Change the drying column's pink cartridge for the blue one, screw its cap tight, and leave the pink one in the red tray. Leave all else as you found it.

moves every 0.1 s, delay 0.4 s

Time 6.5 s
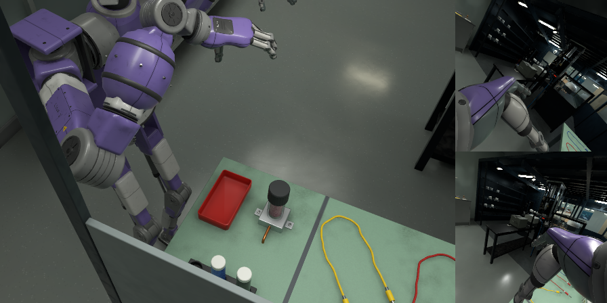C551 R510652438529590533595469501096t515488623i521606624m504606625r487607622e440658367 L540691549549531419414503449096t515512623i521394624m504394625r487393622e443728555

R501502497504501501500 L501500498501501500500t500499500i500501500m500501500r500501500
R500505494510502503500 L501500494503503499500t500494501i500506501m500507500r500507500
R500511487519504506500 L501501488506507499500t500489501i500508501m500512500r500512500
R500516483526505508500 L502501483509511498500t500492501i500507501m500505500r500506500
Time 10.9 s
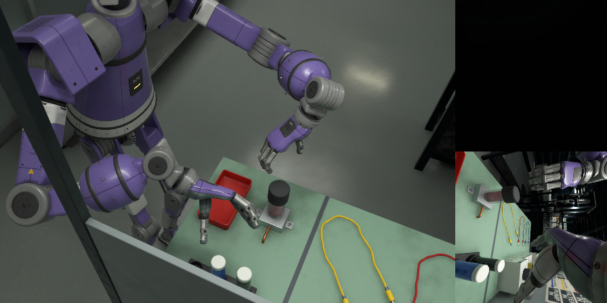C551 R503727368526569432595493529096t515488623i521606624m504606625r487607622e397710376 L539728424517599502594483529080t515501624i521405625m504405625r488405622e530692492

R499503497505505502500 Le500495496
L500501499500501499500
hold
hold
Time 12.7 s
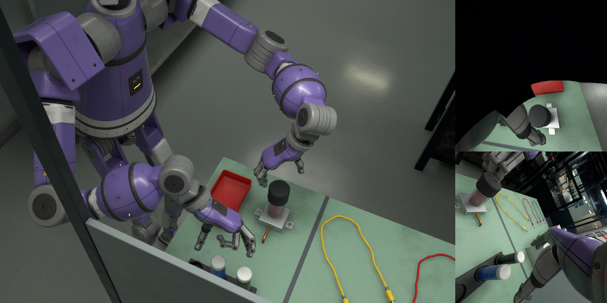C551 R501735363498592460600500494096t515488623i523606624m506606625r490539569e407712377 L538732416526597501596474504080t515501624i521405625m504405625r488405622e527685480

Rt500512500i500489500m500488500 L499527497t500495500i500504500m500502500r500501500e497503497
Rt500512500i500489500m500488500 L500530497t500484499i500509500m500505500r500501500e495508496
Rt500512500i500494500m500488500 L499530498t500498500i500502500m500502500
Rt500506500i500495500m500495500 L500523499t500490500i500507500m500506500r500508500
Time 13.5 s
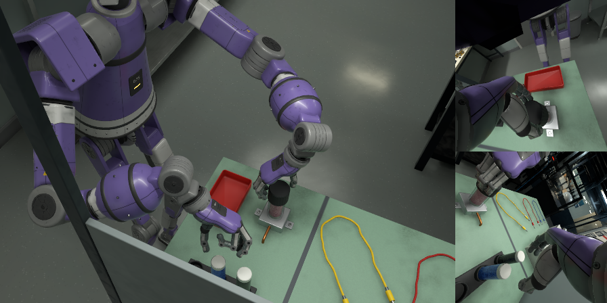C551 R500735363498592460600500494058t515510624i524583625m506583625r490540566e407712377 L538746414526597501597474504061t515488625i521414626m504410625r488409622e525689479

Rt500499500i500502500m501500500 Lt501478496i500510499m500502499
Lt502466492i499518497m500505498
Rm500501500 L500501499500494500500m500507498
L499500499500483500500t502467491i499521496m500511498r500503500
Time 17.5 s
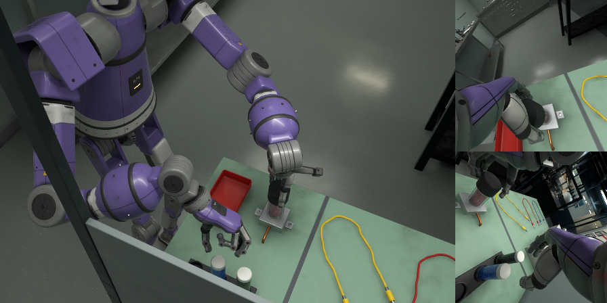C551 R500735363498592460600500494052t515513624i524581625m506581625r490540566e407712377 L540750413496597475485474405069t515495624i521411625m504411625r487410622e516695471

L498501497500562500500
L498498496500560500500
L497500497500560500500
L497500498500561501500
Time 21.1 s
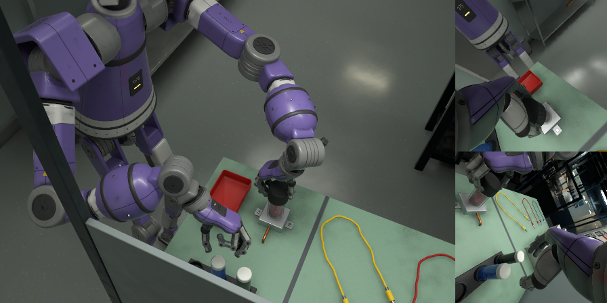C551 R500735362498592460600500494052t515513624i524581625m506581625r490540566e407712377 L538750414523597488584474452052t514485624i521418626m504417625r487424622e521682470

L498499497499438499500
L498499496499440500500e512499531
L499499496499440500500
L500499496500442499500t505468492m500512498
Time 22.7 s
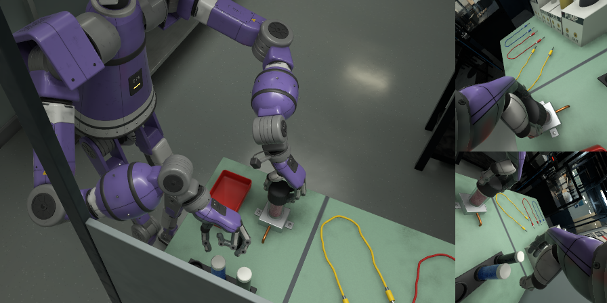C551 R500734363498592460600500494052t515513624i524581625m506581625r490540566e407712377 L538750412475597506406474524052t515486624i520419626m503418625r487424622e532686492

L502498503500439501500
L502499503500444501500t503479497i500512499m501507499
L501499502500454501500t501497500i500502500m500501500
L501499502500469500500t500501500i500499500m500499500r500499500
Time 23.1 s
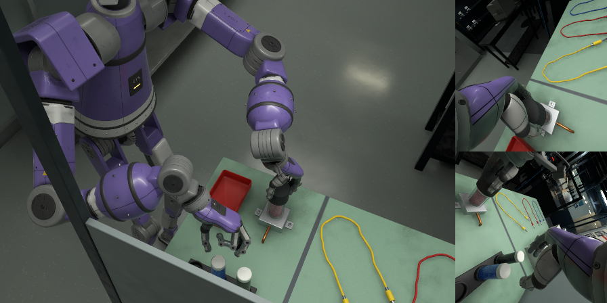C551 R500734363498592460600500494052t515513624i524581625m506581625r490540566e407712377 L538750412480597484422474443052t513486624i520419626m503418625r487424622e526689481

L501499501500484500500t501501500i500499500m500499500r500498500
Lt501501500i500498500m500499500r500497500
Lt501502500i500497500m500498500r500497500
Lt502508500i500493500m500493500r500490500
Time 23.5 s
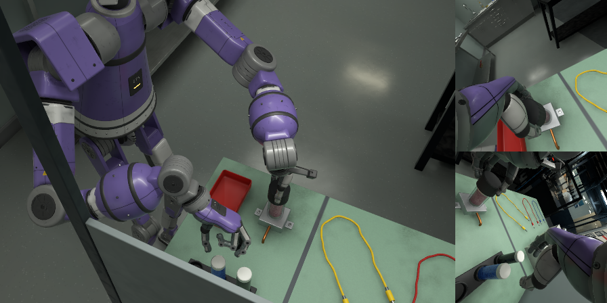C551 R500735363498592460600500494052t515513624i524581625m506581625r490540566e407712377 L539750413495597475478474406055t512487624i520418626m503416626r487424622e519692473

Lt502509500m501493500r500489500
Lt502505500i500497500m501497500
Lt501501500m501501500
L500500499500510500500t501499500
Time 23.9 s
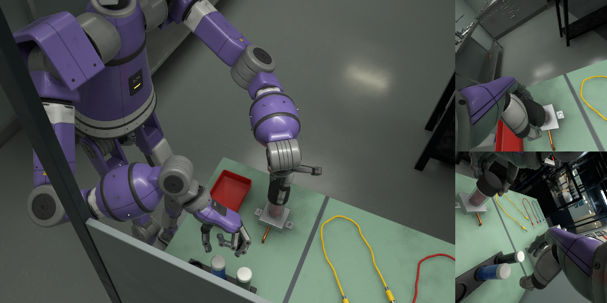C551 R500735363498592460600500494052t515513624i524581625m506581625r490540566e407712377 L539749413497597475487475404060t513490624i521415626m503414626r487421622e518692472

L500500496500523500500e507496505
L500500495500539500500e511495511
L501500495500552501500e515495517
L500499496500560501500e517494522
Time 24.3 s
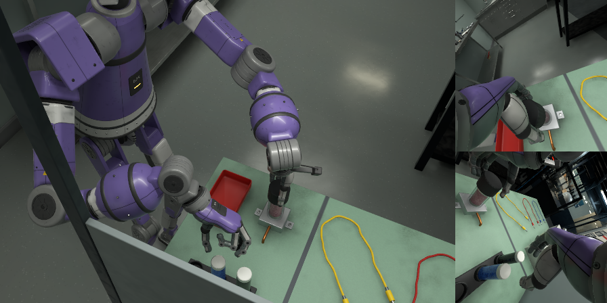C551 R500735363498592460600500494052t515513624i524581625m506581625r490540566e407712377 L539749413497597475486474404071t515496624i521411626m504410626r487411622e518692472

L500500496500562500500e518493525
L498500496499562500500e517492526
L497500497500562501500e515491526
L497500498500561501500
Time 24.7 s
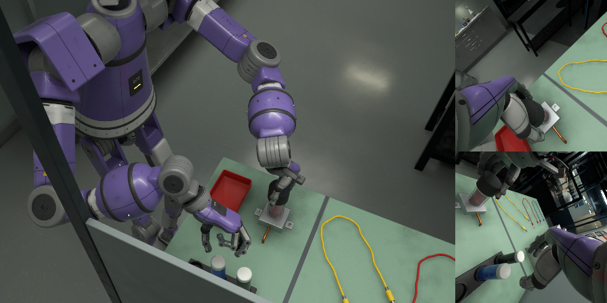C551 R500735363498592460600500494052t515513624i524581625m506581625r490540566e407712377 L539749411482597481434474430070t515496624i521411626m504411626r487411622e522690475

L497500498500561500500
L496500499499561500500e511492521
L496499500499561501500
L496499501500561501500
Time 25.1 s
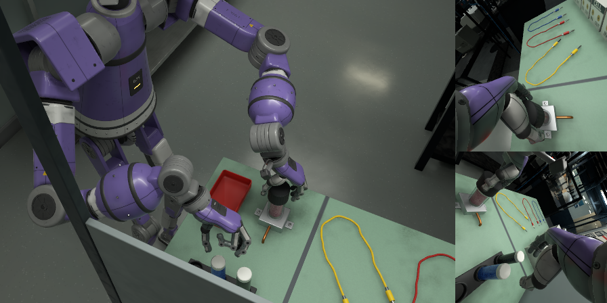C551 R500734363498592460600500494052t515513624i524581625m506581625r490540566e407712377 L538749411474597503404474508070t515496624i521411626m504411626r487411622e529687486

L497499501500560501500
L497500501499558501500
L498500502499557501500
L498500503500556500500
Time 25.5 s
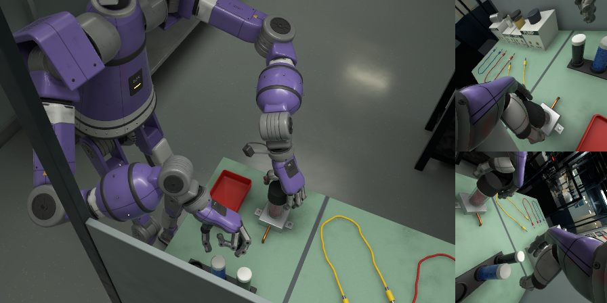C551 R500735363498592460600500494052t515513624i524581625m506581625r490540566e407712377 L536749411486597522445474579070t515496624i521411626m504411626r487411622e533684494

L499499503500558500500
L500500503500560500500e492499476
L500500504500560500500
L501500504500563500500
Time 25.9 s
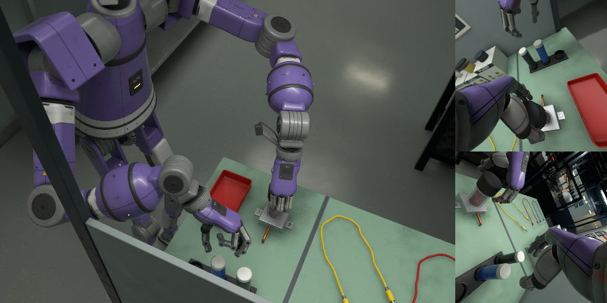C551 R500735363498592460600500494052t515513624i524581625m506581625r490540566e407712377 L536749412506597525521474594070t515496624i521411626m504411626r487411622e534684495

L502500504500562500500
L503500503500558500500t500496500i500502500m500504500r501504500
L503500502501547500500t500490500i500508500m500510500r501510500e486492474
L502500501501533499500t500488500i500510500m500512500r500512500
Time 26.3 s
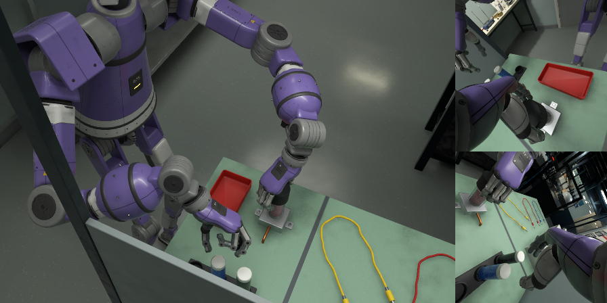C551 R500735363498592460600500494052t515513624i524581625m506581625r490540566e407712377 L536749414523597512585474545070t515496624i521411626m504411626r487411622e531684487

L502499500501517499500t500489500i500510500m500511500r500510500
Lt499498500i500500499m500502499r500503500
Lt500485498i500506499m500505498
L501500500500500499500t500473495i500513498m501508497
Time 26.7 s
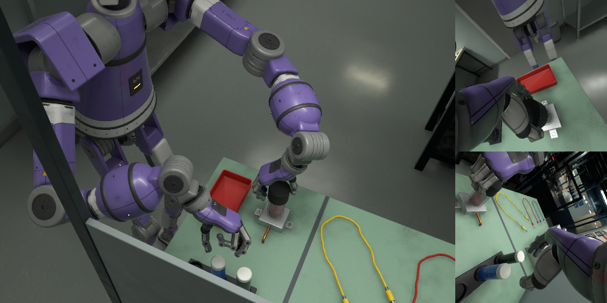C551 R500735363498592460600500494052t515513624i524581625m506581625r490540566e407712377 L537750414524597493594475476058t515490625i521416626m504417626r488417622e525683475

Lt501468493i500517498m501511497
Lm501512497
L499500501500495500500t501468492i499520497m501515497r500503500
L499500502500484499500
L499501502500470499500
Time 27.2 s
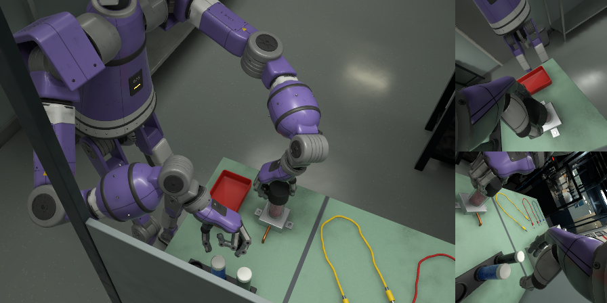C551 R500735363498592460600500494052t515513624i524581625m506581625r490540566e407712377 L538749414524597491591474467053t516486624i521418625m504418625r488423622e523682472

L498501500500454499500
L498500499500443499500e517504532
L498500498500438499500
L498500498500438499500
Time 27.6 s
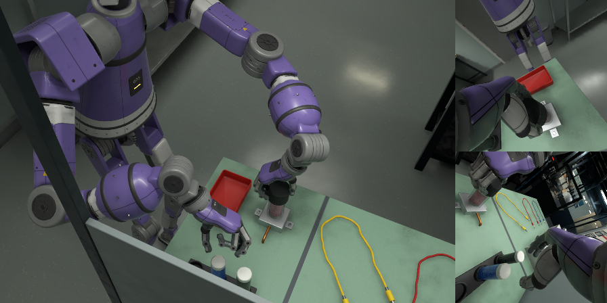C551 R500735363498592460600500494052t515513624i524581625m506581625r490540566e407712377 L538749414525597494594475476052t514486624i521419625m504418625r488425622e524682474

L499500497499439500500t505467492m500515497e512499530
L499500497500440500500
L500500497500442499500
L500501497500442499500
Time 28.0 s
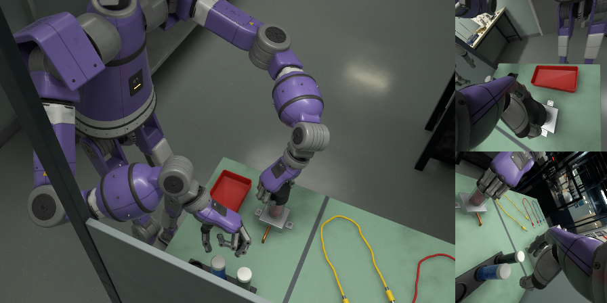C551 R500735363498592460600500494052t515513624i524581625m506581625r490540566e407712377 L537749414523596513585474545052t513486624i521419625m504418625r488425622e530684485

L501500497500441499500
L502500497501441500500
L502501497501439500500
L502500498500438500500
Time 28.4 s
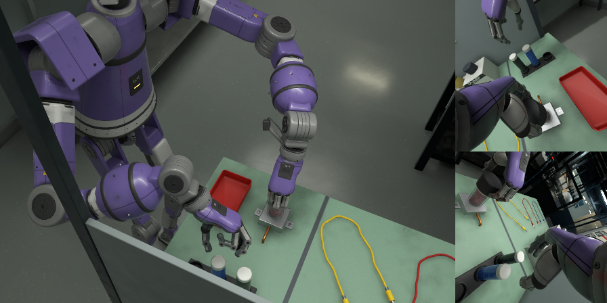C551 R500735363498592460600500494052t515513624i524581625m506581625r490540566e407712377 L537749413506597525523474594052t514486624i520419625m503418625r488425622e534683495

L503500498500438500500
L503500499501437500500
L504500499501437500500e488507473
L504500500500438500500e486506472
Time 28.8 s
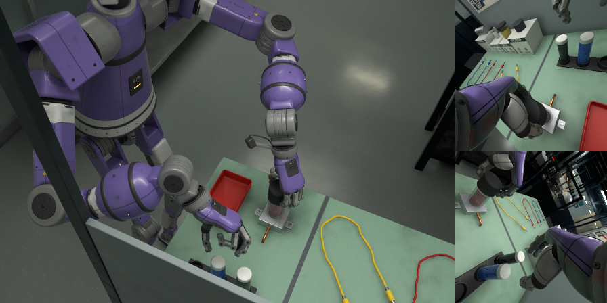C551 R500735363498592460600500494052t515513624i524581625m506581625r490540566e407712377 L537749413485597521445474579052t515486624i520419625m503419625r488425622e534684496

L503500501500437501500e484507472
L503500502500437501500t506466491i500517497m501513497
L502500502500438501500
L502500503500438500500t505472494i500514498m501511498
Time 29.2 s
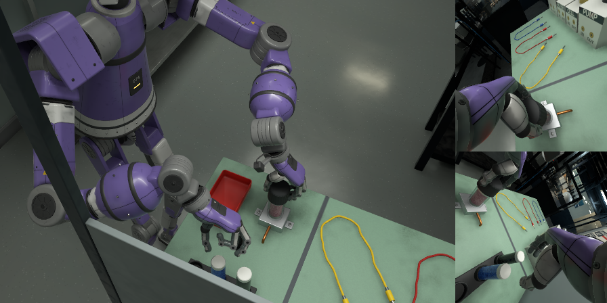C551 R500735363498592460600500494052t515513624i524581625m506581625r490540566e407712377 L538749412475597502404475508052t514487624i520420625m503419625r488425622e530688489

L501500502500449500500t501489499i500506500m500504500e486502481
L501500502500462500500t499501500i499500500m500501500
L502500501499478501500t500502500i500499500m500499500r500498500
Lt501502500i500499500m500499500
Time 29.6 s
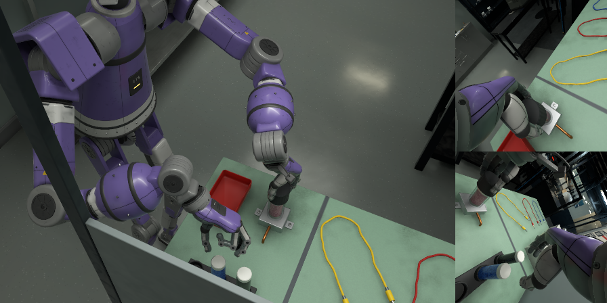C551 R500735363498592460600500494052t515513624i524581625m506581625r490540566e407712377 L539749413483597481434474430052t514486624i520420625m503419625r488425622e523691478

Lt501501500i500498500m500498500r500497500
Lt501505500i500495500m500495500r500494500
Lt501507500i500493500m501492500r500487500
Lt501505500i501495500m501494500r500489500
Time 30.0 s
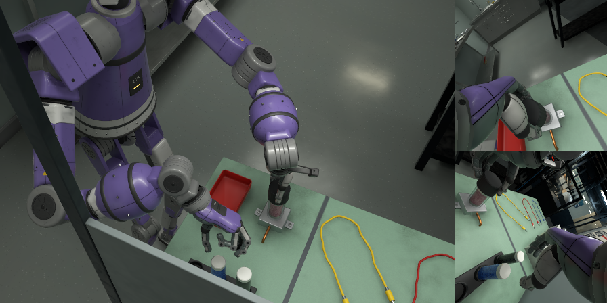C551 R500735363498592460600500494052t515513624i524581625m506581625r490540566e407712377 L539749413495597475481475405056t512489624i520418625m503418626r488425622e519692472

Lt501502500m501499500
L500500499500508500500
L501500497500522500500
L501499496500538500500
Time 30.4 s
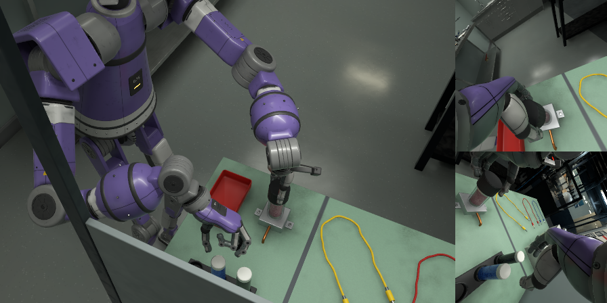C551 R500735363498592460600500494052t515513624i524581625m506581625r490540566e407712377 L539749413495597474483474405066t514494624i520413625m503412626r488417622e519692472

L501499495500553500500e515494517
L500500496500560500500e518492522
L499500496500562500500e518492525
L498500496500561500500e517492526
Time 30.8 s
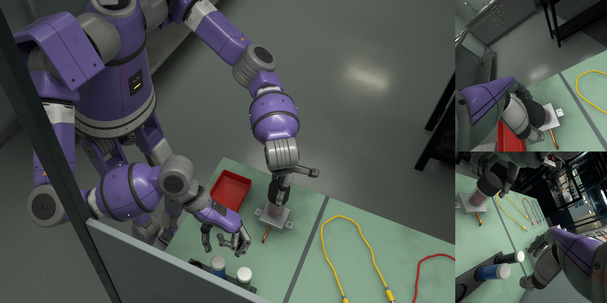C551 R500735363498592460600500494052t515513624i524581625m506581625r490540566e407712377 L539749413492597475471474408069t515496624i521411625m504411626r488411622e520692473

L497500497500562500500e516492526
L497500498500562501500
L496500498499563501500
L496500499499561501500e510492521
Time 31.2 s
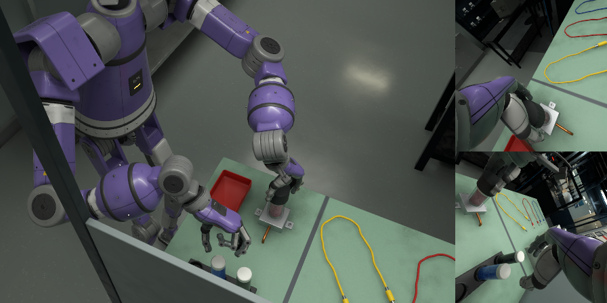C551 R500735363498592460600500494052t515513624i524581625m506581625r490540566e407712377 L539749411477597489413474457069t515496624i521411625m504411626r488411622e526689481

L496499500499561500500e508490516
L497499500500562500500e506492512
L497500501500560501500
L497500502500558501500
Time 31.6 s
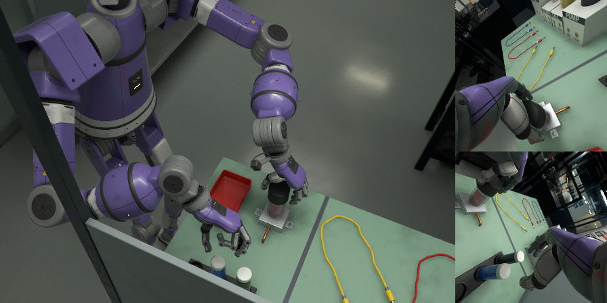C551 R500735363498592460600500494052t515513624i524581625m506581625r490540566e407712377 L537749411477597512413474542069t515496624i521411625m504411626r488411622e532687491

L498498502499557501500
L498500503500558501500
L499500504500560501500
L500500504500562500500
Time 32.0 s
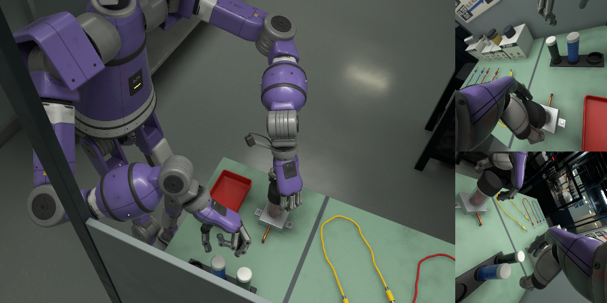C551 R500735363497592460600500494052t515513624i524581625m506581625r490540566e407712377 L536749412494596526476473593069t515496624i521411625m504411626r488411622e534684496

L501500504500562500500e489496471
L501500503500562500500e487493467
L502499503500562500500
L503500503500559500500t500494500i500505500m500504500r500504500
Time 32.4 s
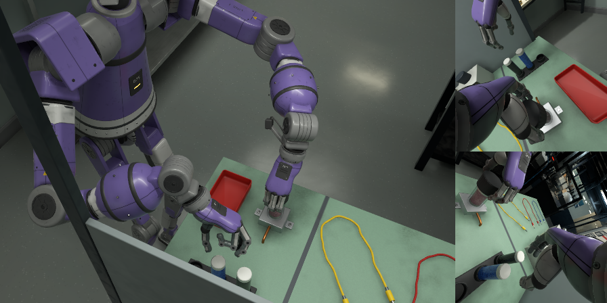C551 R500735363498592460600500494052t515513624i524581625m506581625r490540566e407712377 L536749413514596522553474581069t515496624i521411625m504411626r488411622e532685492

L503500502500549500500t500489500i500511500m500510500r500510500
L503500501501534499500t500487500i500512500m500512500r500512500
L502500501501518499500t500498500i500501500m500501500r500506500
Lt501488499i500506500m500501499r500502500
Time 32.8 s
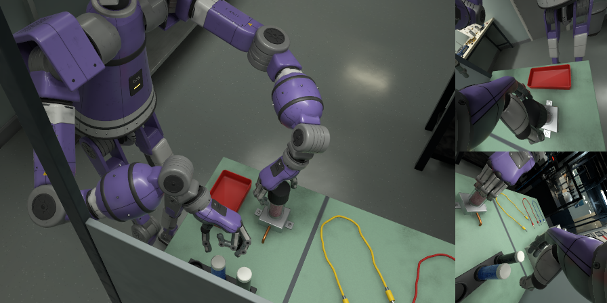C551 R500735363498592460600500494052t515513624i524581625m506581625r490540566e407712377 L537749414526597502596474511069t515496624i521411625m504411626r488411622e527683480

Lt501476496i500513498m501505498
Lt502468493i500519497m501510498
L500500501500495499500
L499500501500485499500t503468493i499522497m500513498r500503500
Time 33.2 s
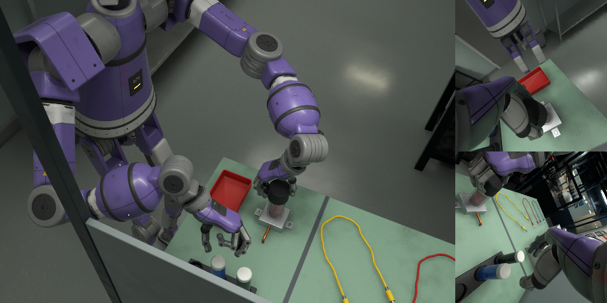C551 R500735363498592460600500494052t515513624i524581625m506581625r490540566e407712377 L538749414523597489589475461055t515489624i521418625m504418626r488422622e523682472

L499500501500471500500t503468492e509500515
L498500500500456500500
L498500499500446499500t505467492
L498500497500441499500
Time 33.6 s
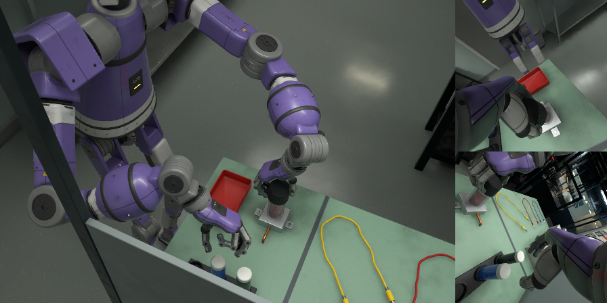C551 R500735363498592460600500494052t515513624i524581625m506581625r490540566e407712377 L538749414524597490589474463052t514485624i522419625m504417625r488422622e523682472

L498500497500440499500e515502533
L499499497500441499500
L500499497499442499500
L500500496500440499500
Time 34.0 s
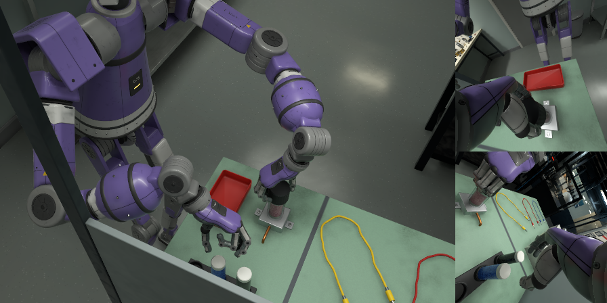C551 R500735363498592460600500494052t515513624i524581625m506581625r490540566e407712377 L537749414525597505595474515052t513486624i521419626m504418625r488424622e528683480

L501499496500441499500
L502499496500440500500e505494509
L502499497500441500500e502495503
L503499497501441499500
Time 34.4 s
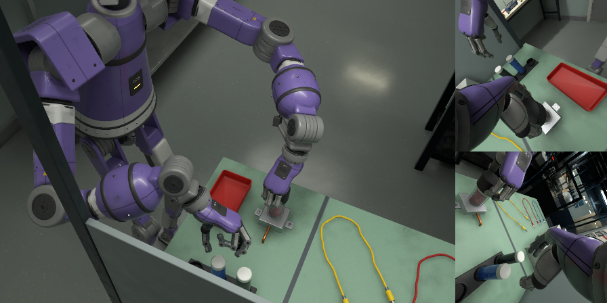C551 R500735363498592460600500494052t515513624i524581625m506581625r490540566e407712377 L537749414514597522552474581052t514486624i521419626m504418625r488424622e533684492

L503499497501441499500
L504499498501441500500
L504499499501440500500e493504480
L504499499501441500500e491503477
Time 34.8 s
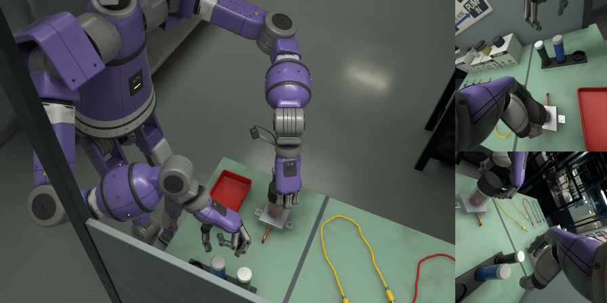C551 R500735363498592460600500494052t515513624i524581625m506581625r490540566e407712377 L537749413493597524475474593052t515486624i521419626m504418625r488424622e535683497

L504499500501441500500e489505475
L504499501501442501500e487507474
L504499502501442501500e485507474
L503498502500441501500e484507475
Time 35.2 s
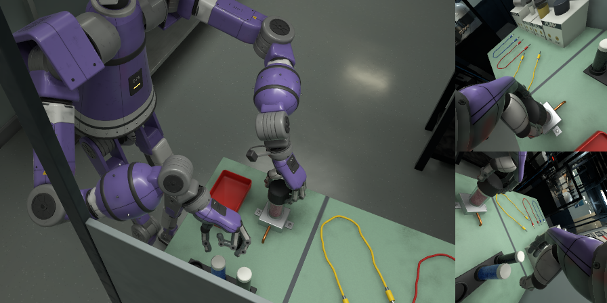C551 R500735363498592460600500494052t515513624i524581625m506581625r490540566e407712377 L537749412477597511414474544052t515486624i521420626m503419625r488424622e532685493

L503498503500442500500
L502498503500441501500
L501498503500445501500
L500497503500456501500
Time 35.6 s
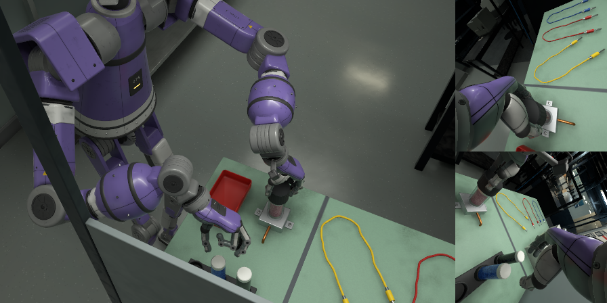C551 R500735363498592460600500494052t515513624i524581625m506581625r490540566e407712377 L538749412476597490410474465052t514486624i521420626m503418625r488424622e528688483

L499496502501471501500e495497491
L500497501501485500500
L500499500500495500500
hold
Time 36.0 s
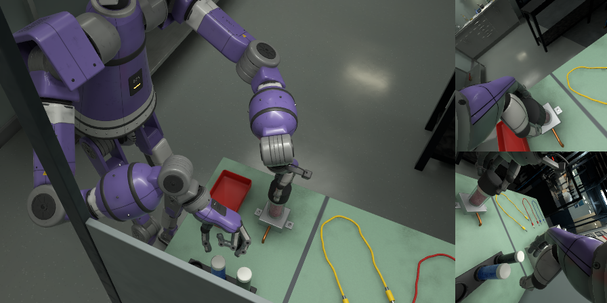C551 R500735363498592460600500494052t515513624i524581625m506581625r490540566e407712377 L539748413491597475465474410052t514486624i521420626m503418626r488424622e521691474

hold
L501493500
L501485500
R500499500 L502470500500502500500e509480502
